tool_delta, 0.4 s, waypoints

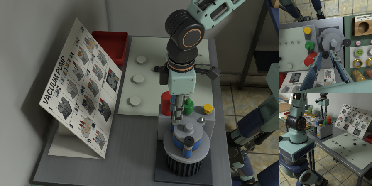R 88 663 548, 0 100 0, 5 0 -100, 33. Base. Camera 873, -2 73 69, 100 2 0

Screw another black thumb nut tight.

R500500500500500500467 B500500500
